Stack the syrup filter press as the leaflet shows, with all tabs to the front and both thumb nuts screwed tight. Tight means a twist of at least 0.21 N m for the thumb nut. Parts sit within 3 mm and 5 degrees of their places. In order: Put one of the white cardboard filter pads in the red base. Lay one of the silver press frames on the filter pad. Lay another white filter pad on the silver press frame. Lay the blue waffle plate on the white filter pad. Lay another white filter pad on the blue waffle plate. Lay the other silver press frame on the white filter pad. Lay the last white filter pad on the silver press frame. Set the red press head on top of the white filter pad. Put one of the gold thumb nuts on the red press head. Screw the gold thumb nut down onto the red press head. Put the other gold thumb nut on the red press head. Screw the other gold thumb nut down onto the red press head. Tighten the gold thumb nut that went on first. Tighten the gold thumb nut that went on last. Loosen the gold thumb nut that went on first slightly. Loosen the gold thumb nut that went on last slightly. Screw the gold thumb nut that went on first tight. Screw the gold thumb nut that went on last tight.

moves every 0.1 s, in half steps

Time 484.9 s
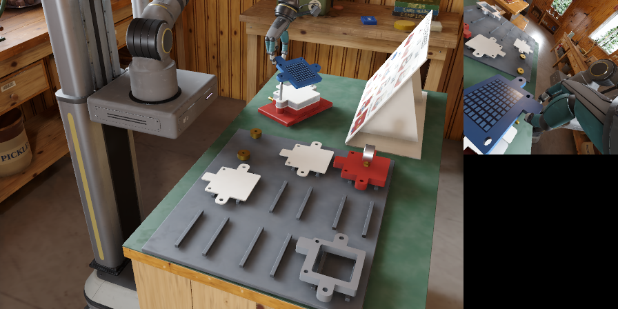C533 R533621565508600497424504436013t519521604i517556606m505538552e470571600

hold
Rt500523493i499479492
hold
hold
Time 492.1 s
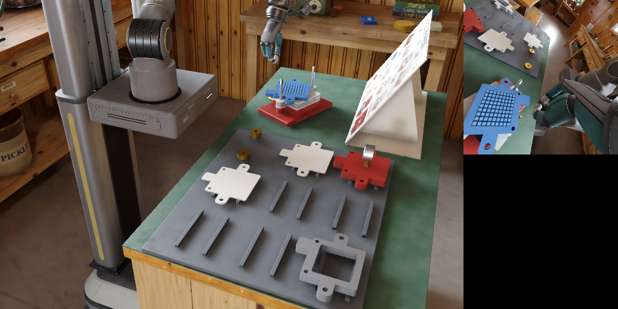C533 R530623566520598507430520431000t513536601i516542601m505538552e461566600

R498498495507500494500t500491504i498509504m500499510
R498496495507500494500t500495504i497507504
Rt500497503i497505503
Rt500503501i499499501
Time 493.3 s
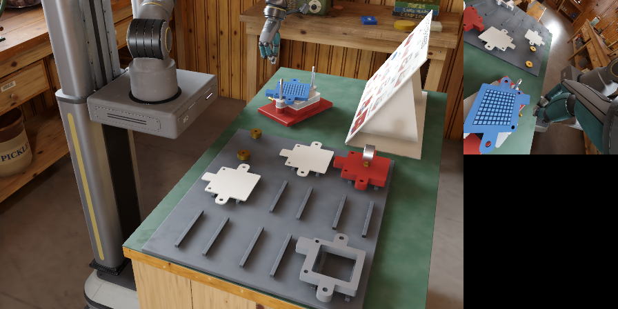C533 R530622566523597511431524432000t510537604i514543605m505537559e459564599

hold
Ri504480490m500500497 B493495500
B482486500
Rt506520491m500500497 B469476500
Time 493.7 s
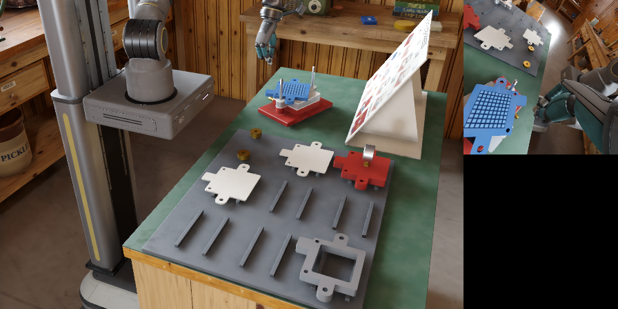C533 R525623564523597511431524432000t509538603i514542605m505537556e456564598

B460469500
Rm500500498 B455466500
Rm500501498 B455465500
B459468500
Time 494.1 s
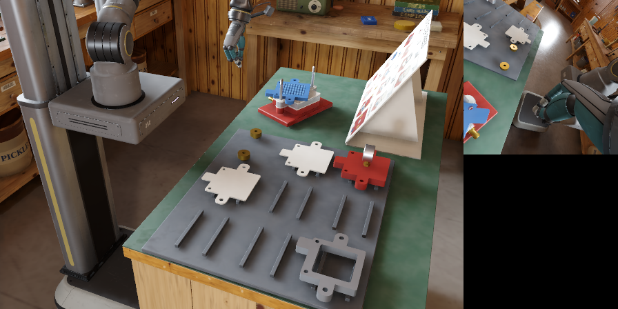C533 R502622558523597511431524432000t508540603i515540604m506537553e434564593

B467475500
B479484500
Ri502491494
Rt507513494
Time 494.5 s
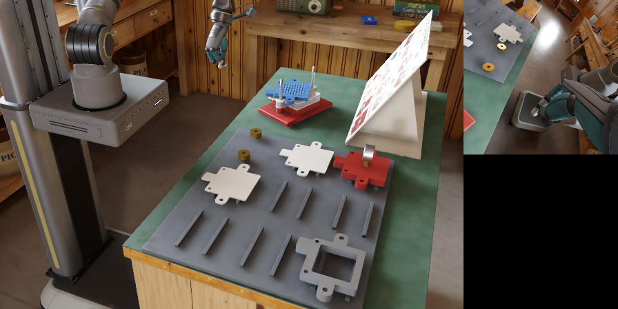C533 R493622555523597511431524432000t508544601i516532601m505538553e423564589

hold
hold
Ri502492496
hold
hold
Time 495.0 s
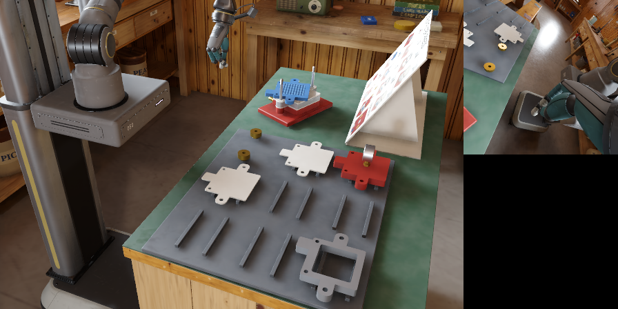C533 R494622555523597511431524432000t508544601i516533601m505538553e423564589

hold
Ri502492495
Rt506504499i500503501m500499503
Rt504482505i498522506m499500525
Rt502460506i499543506m498519546
Rt502453504i500550504m497548549
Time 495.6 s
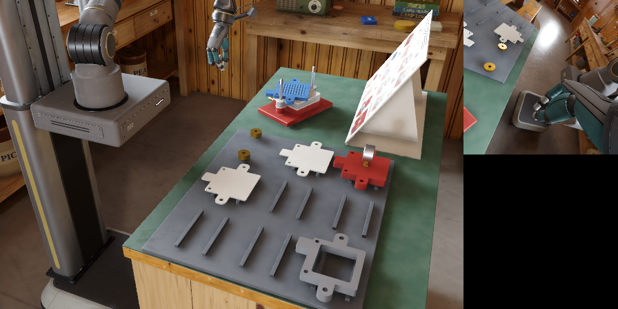C533 R494622555523597511431524432014t509523607i514559608m504541586e423564589

Rt503459500i502537500m499553531
Rt503475496i503521496
Rt503486497
Rm500505499
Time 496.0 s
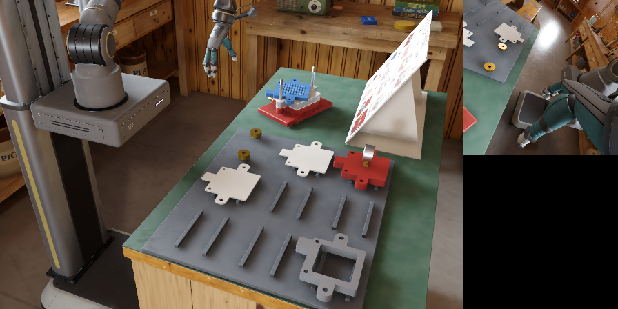C533 R494622555523597511431524432080t512491604i517588604m504588606e423564589

Re500494496
Re500474480
Re501454463
Re502444451
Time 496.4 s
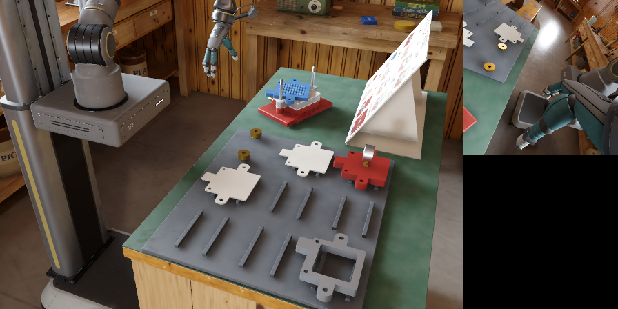C533 R493622555523597511431524432080t513489603i517589604m503590605e423560587

Re504444445
Rt500502501i500498501m500498500e504450445
R503500499502502496500t500507501i500492501m500492500
R504504500503504493500t500511501i500488501m500488500
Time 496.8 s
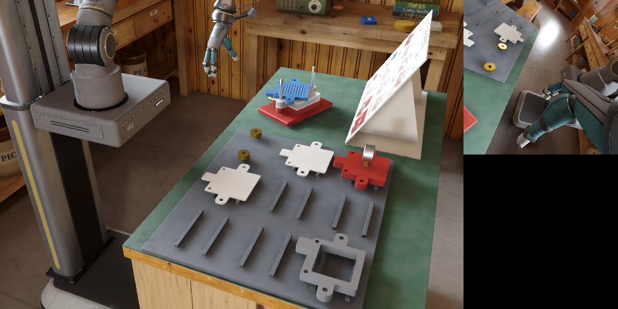C533 R494623555524596511431525432080t513492604i517584605m503585605e424552578

R507506499506508487500t500512501i500488500m500488500
R507508499505510483500i500489500m500488500
R511510496508514477500t500507500i500488500m500488500
R512514497509516474500i501488500m500488500e482486490
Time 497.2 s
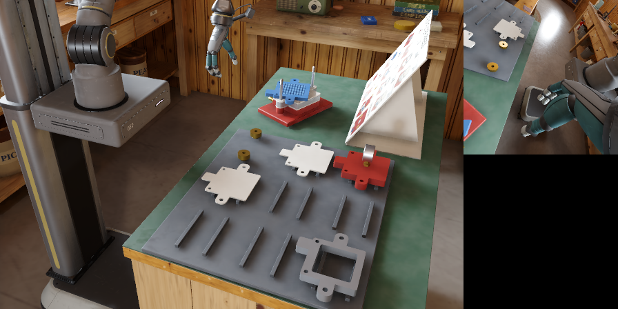C533 R495624556535593512430535438052t513505606i517569605m503570605e422551577

R515514496512518468500t500502498i501488500m500488500
R517516496513520466500t500506499i500495500m500495500
R516518498513520466500t500511500i500495500m500495500
R517518501513520466500t500512500m500496500
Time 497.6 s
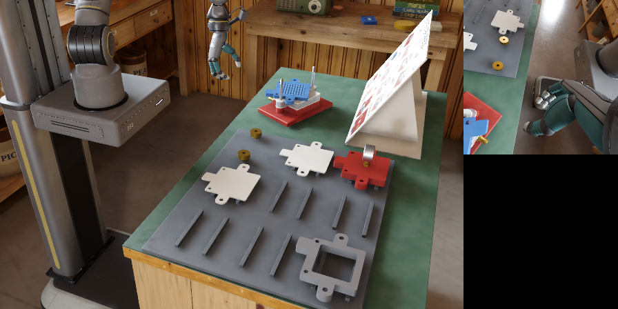C533 R498627555551585513431550447039t513510604i518561605m503562605e418548576

R517518501513520464500t500502500m500498500e477492492
R517518501513520464500t501513498i500489498m500493499e481486483
R517518501513520464500t500503500i500499500m500499500e486482477
R519518502513520464500t500504500i500501500e491482476
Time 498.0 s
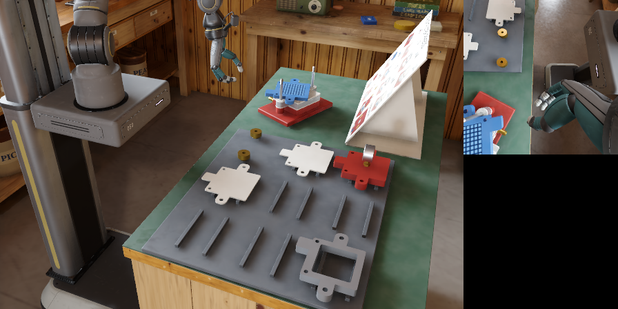C533 R502630556571569512439569461022t513521604i518555605m503557605e415546574

R519520502513522464500
R519520502513522464500e494494489
R519520502511522465500
R519520502513520466500
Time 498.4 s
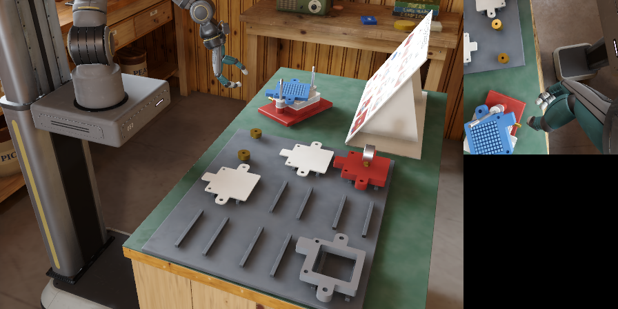C533 R505633557585552506451583474026t513520604i518558605m503558605e414545572

R519520502513520466500
R519518502513520464500
R518518504513520464500
R516520503513520464500
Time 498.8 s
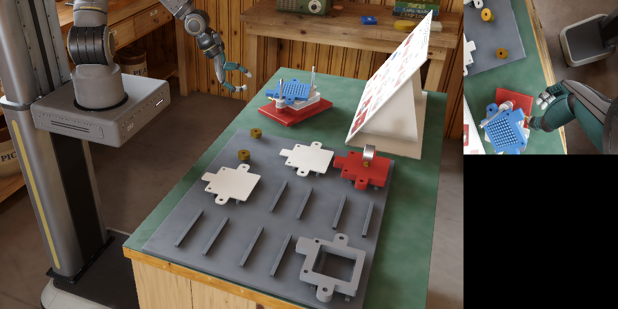C533 R509636558595532498468594486026t513520604i518558605m503558605e415546573

R517522501513520466500
R518522499511520465500e547496481
R520520500512520468500
R518516499511520470500e556500477
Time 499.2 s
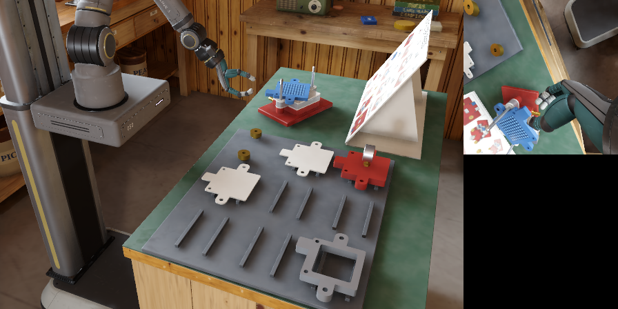C533 R512640558598513488486599495026t513520604i518558605m503558605e422546571

R515514500509516474500
R513512501509514475500e537512496
R510510502508508482500
R506506501506506487500e524506495
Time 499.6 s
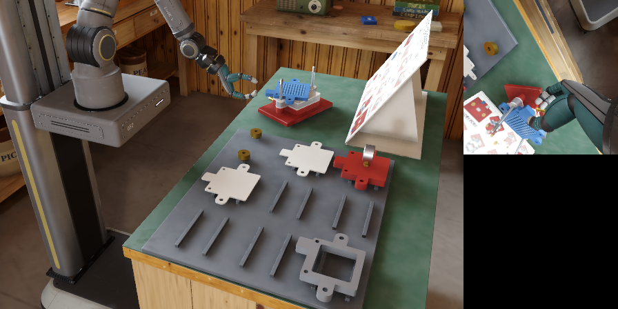C533 R514642558598501481499600500026t513520604i518558605m503558605e429548570

hold
hold
R501500498
hold
hold
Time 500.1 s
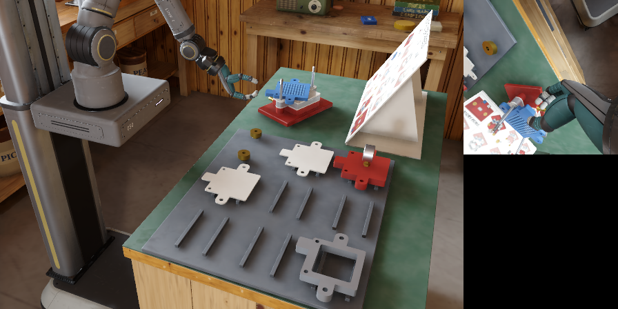C533 R515642558598499480501600501026t513520604i518558605m503558605e431548569

R508504497501500503500
R515508496503500508500t500510498i500494499m500497499e514502493
R523512493503502512500t500502500i500498500m500498500e522502485
R528514491503502514500t500509498i500495499m500496499
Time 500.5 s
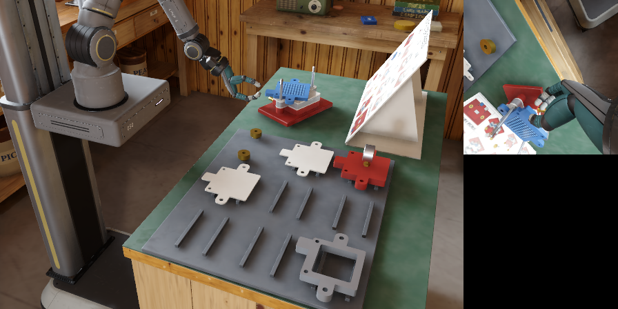C533 R517644558598504479497600502019t513525604i518555605m503556605e433548568

R530512491501500512500t502519494i499488496m500492498e527506483
R532508492t500502500i500498500m500499500
R530502491t499493502i500504501m500502501
R528498491e520504489
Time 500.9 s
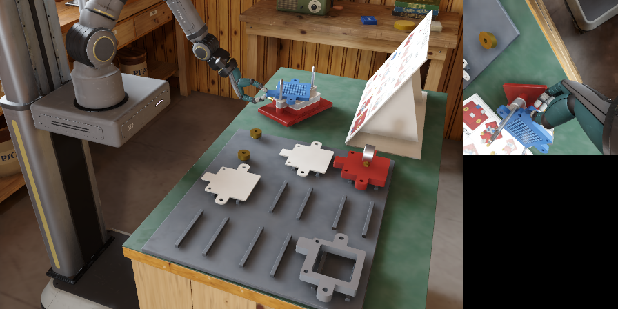C533 R522645556597508479493600502013t513528603i518553604m503554605e437550566

R527498492i500505501
R526500492
hold
R509500495
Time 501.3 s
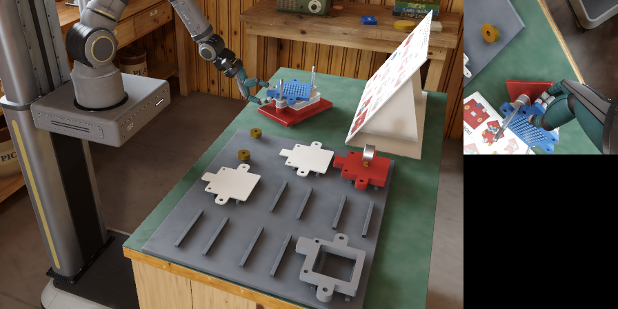C533 R526645555598508479493600502020t512523604i518556605m503556605e440551565

hold
hold
hold
R503500497e507498490
R506500496
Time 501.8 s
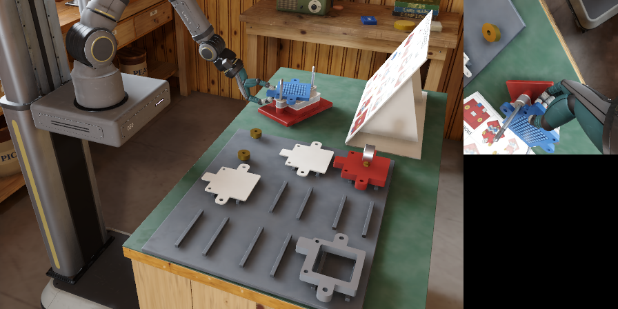C533 R527645555598508479493600502020t512523605i518556605m503556605e440551565

R507500494
hold
hold
hold
Rt500503500i500498500m500497500
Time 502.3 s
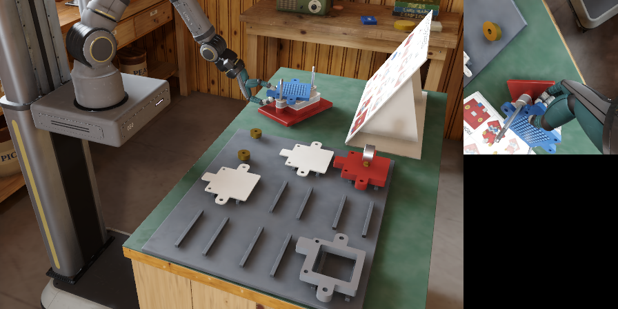C533 R527645555598508479493600502020t512523605i518556605m503556605e441551564

Rt500506500i500496500m500495500
Rm500495500
Rt500505500i500496500m500495500
Rt500505500i500496500m500495500
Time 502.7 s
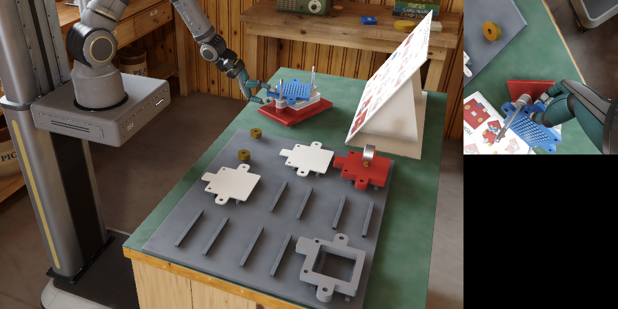C533 R527645555598508479493600502011t512528605i518552605m503551605e441551564

Rt500505500i500496500m500495500
Rt500505500i500495500m500494500
Rt500506499i500495500m500494499
Rt500506499i500495500m500494499
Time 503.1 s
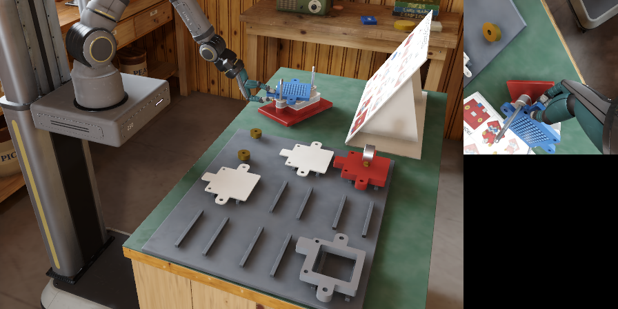C533 R527645555598508479493600502003t512531605i518548606m503546606e441551564

Ri500494500
R503498497i500497499m500497499
Rt501510497i499494497m501495497
Rt501513496i499491496m501493497
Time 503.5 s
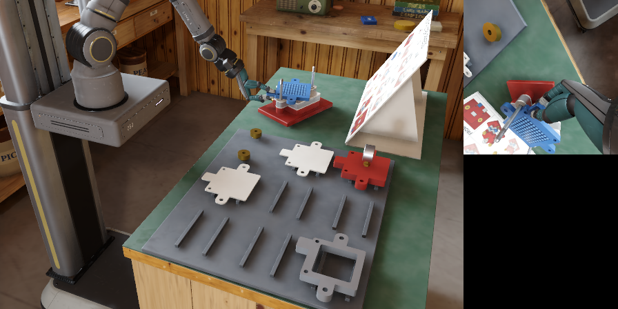C533 R527645555598508479493600502000t512533605i518545606m503545606e441550564

Rt501513496
Ri500493497
Rm500493497
Rt502515494i499491496m500492496
Rt503527487i498483492m500488494
Rt506538477i497475486m501483491
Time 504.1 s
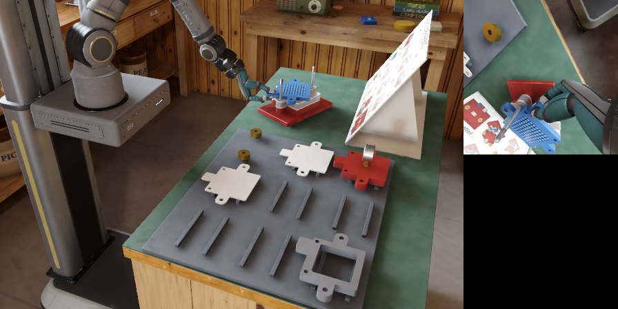C533 R527645555598508479493600502000t512534605i518545606m501546607e441550564

Rt506538476m502483490
Ri497475485m504482489
Rm502482489
Ri497473484
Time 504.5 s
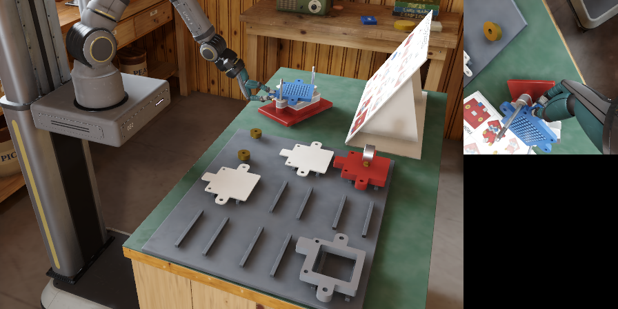C533 R527645555598507479493600502000t513536604i518545606m503546607e441550564

Rt506537476
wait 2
R499496497
R499494497e501494487
R499490497
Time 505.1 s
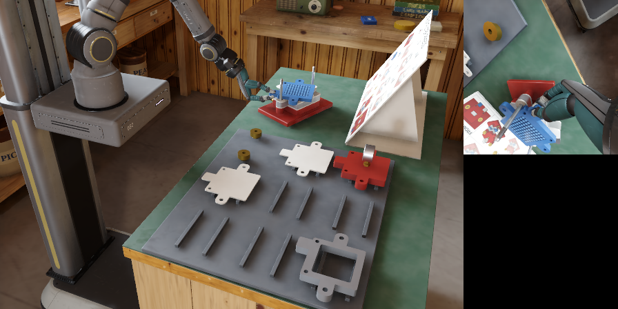C533 R527645555598508479492600502000t513536605i518545606m504546607e441550563

R502490496
R502490496
hold
hold
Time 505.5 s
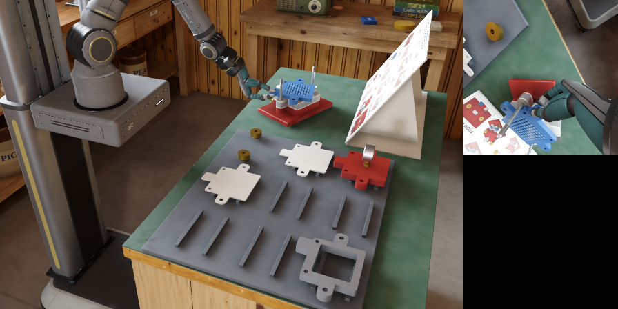C533 R527644555598508479492600502000t513536605i518545606m504546607e441549562

hold
hold
R499498497501500498500
R501496498500500496500
R501496498501500494500
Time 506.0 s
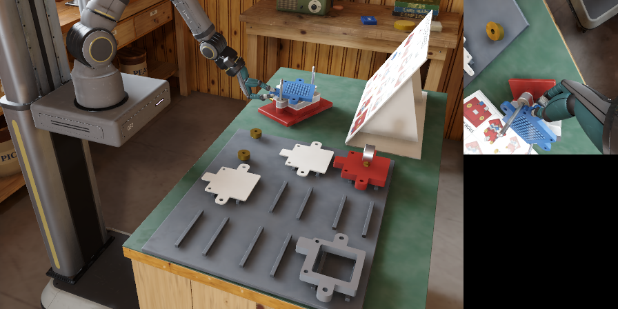C533 R528644555598508480493600503000t513536605i518545606m504546607e441549562

hold
R498496499501500494500
R498494499
R498494499498500495500
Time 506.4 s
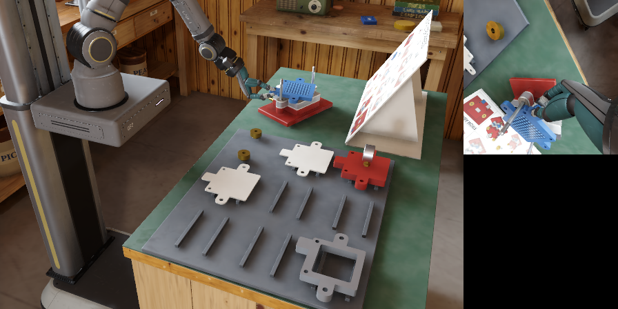C533 R528643555598505479496600502000t513535605i518545606m504546607e441549562

R498494499498500495500
R497496501499500493500t506538475i497475485
R497496501
R498494499501500494500
